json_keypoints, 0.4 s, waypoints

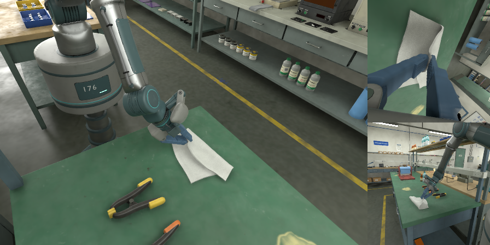R 638 174 882, 7 58 -81, 10 81 58, 3. Camera 1072 -155 1443, -60 43 -67, 55 83 4
{"arm": {"points": [628.9, 104.4, 979.4, 636.5, 164.4, 875.1, 638.8, 183.2, 888.7]}}

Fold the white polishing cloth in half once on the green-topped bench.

{"arm": {"points": [608.4, 104.5, 1019.6, 633.6, 161.0, 916.3, 640.2, 176.2, 928.2]}}
